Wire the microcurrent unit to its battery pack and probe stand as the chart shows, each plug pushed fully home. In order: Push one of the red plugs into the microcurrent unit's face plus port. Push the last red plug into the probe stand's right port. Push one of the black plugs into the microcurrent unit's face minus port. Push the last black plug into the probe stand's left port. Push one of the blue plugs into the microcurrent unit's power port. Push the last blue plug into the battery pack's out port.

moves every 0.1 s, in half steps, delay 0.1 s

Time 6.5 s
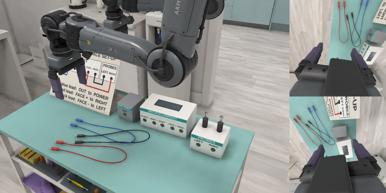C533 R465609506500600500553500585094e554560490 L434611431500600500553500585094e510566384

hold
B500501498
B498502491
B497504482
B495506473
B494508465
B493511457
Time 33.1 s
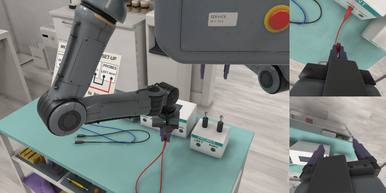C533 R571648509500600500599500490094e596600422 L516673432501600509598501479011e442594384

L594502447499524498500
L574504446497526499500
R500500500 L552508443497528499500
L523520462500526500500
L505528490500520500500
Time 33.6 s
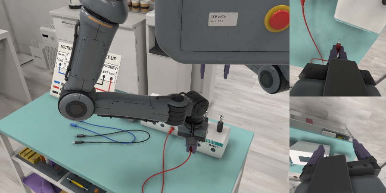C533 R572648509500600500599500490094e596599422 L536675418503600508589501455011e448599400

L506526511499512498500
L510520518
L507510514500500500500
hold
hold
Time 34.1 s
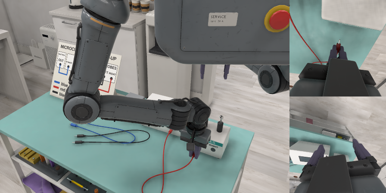C533 R572648509500600500599500490094e596599422 L537680420504600508586500449011e451600396

L500500500
L504500501
L520506495500498500500
L539514490
L557518488500496500500
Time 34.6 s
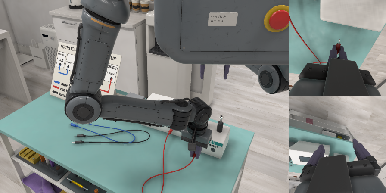C533 R571648509500600500600500490094e596599422 L540681420504600508586501449011e455602398

L561518493500494500500
L548512510
L530506530
L517502530
L511500519
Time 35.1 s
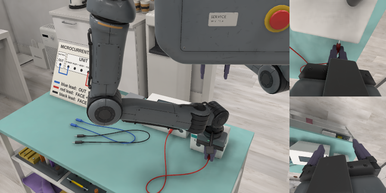C533 R572648509500600500599500490094e596599422 L553685423503600507587501451011e467605399

L507500513
hold
hold
hold
hold
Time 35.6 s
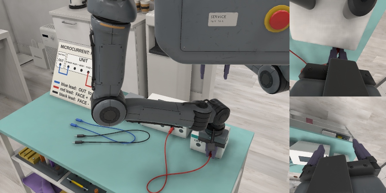C533 R572648509500600500599500490094e596599422 L554685424504600507587500451011e468605399

L501500508
L502500512
L505500515
L506500517
L507500521
L511500524
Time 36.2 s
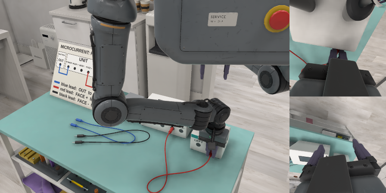C533 R571649508500600500600500490094e596599422 L554685425503600507587501451011e469605399

L508500523
L507500521
hold
hold
L503502509
L498504501
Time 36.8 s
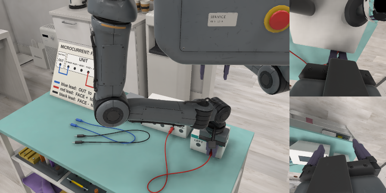C533 R571649508500600500600500490094e596600422 L555685426503600506587501451011e469605399

L497504497
hold
hold
L497502497498500501515
hold
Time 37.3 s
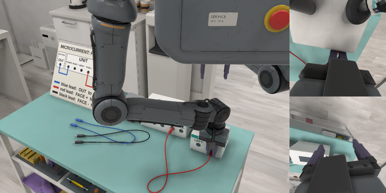C533 R572648509500600500599500490094e596599422 L555685426504600508588500452011e468605399

hold
hold
hold
hold
L501500502
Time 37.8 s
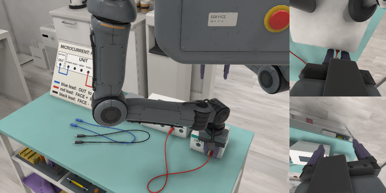C533 R572648509500600500600500490094e596600422 L554685425504600507588500452026e468605399

hold
hold
L494478496
L486456490500498500500
L462450484500486500500
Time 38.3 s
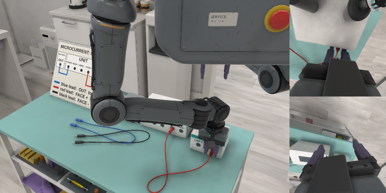C533 R572648509500600500599500490094e596599422 L553680424504600507588500452026e465605400

L442452480500472500500
L429460481500464500500
L423470487501462502500
L418482502501462502500
L415492518500462500500
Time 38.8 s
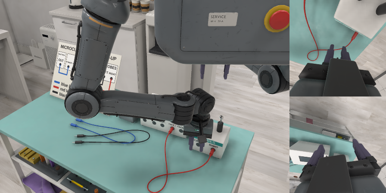C533 R572648509500600500599500490094e596600422 L533670421501600509598500483026e447599401

L414496526500464500500
L417498534500464500500
L419500541500464500500
L417500542501464502500
L415498543503464501500e526476401
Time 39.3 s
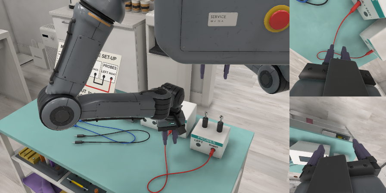C533 R572648509500600500600500490094e596599422 L510669430498600508598500518026e441591376

L414500544502462499500e555482398
L414502539500462500500e580490410
L414502539501464502500e597498433
L414502539501464502500e607506460
L416502538501462502500
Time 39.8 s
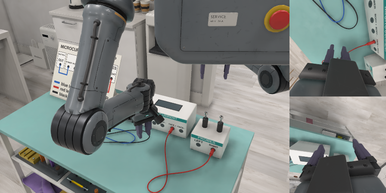C533 R572648509500600500599500490094e596599422 L485669441496600507586500552026e466589353

L418502538501462502500
L416502538500464500500
L418500538502464499500
L422500536502462499500
L420500539501462502500
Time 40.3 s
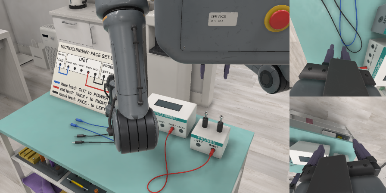C533 R572648509500600500599500490094e596599422 L462670450494600505562500579026e491596363

L421500541499464503500
L419502540500464500500
L418508538500462500500
L422518536500464500500
L423524534501464502500
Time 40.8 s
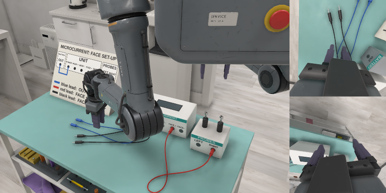C533 R572648509500600500599500490094e596599422 L439672461493600502530500595026e490604383

L429530527501466502500
L435534521501470502500
L448532516500474500500
L462524512500480500500
L479512505501490502500
